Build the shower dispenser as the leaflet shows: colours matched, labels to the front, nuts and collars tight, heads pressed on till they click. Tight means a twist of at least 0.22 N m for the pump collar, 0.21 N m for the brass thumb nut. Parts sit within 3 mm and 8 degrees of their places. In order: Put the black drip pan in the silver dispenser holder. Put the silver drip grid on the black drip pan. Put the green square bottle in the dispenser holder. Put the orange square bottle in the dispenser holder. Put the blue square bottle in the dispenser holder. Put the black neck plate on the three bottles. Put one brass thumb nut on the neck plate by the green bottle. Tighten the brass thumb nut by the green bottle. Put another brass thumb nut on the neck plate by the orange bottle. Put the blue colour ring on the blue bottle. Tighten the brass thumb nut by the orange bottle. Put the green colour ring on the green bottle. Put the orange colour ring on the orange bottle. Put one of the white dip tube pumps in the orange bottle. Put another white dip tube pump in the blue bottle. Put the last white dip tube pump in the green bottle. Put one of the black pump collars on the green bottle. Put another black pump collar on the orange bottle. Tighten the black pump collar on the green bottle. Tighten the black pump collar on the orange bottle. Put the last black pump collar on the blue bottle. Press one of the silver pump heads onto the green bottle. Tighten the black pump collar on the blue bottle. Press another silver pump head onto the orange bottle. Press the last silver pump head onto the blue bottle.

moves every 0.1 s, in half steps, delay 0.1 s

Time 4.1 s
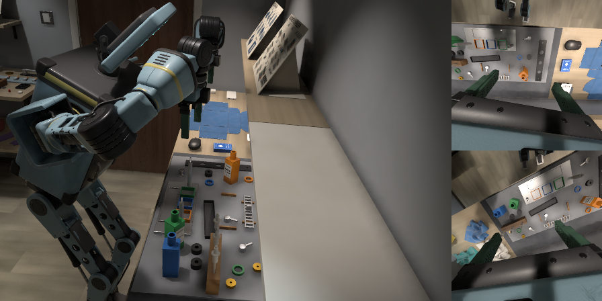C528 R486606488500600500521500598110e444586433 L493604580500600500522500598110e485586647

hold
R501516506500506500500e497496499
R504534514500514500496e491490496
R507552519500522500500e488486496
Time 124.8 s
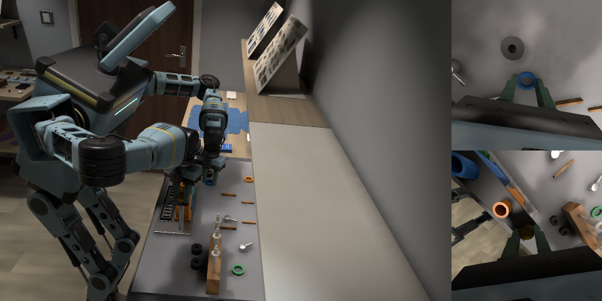C528 R481670491500600499577499436029e442600426 L504703568501600500589500454037e493625641

R506500501502608499500e498490501
R506500501501608497500
R506500501499608498500
R506500501500608500500e501494502
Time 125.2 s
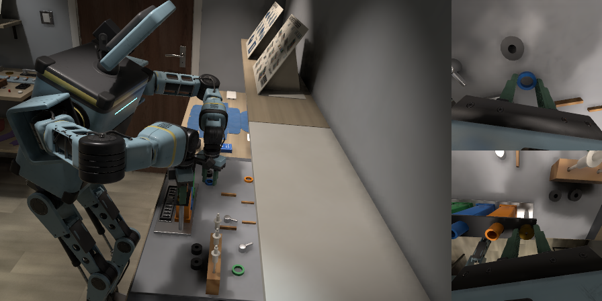C528 R480670491500600500505500400029e442599426 L504703568501600500589499454037e493625641

R504500500499608498500
R504500500499608498500
R504500500499608498500e502486503
R504500500500608500500
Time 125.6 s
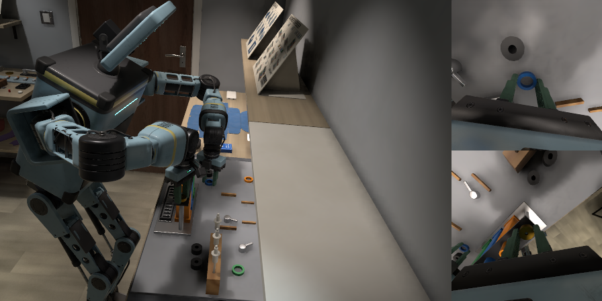C528 R481670491500600500430500428029e442597427 L504703568501600500589499454037e493626641

R504500500500608500500
R504500500499608498500
R503500498500600500500e500488504
R503500498500562500500
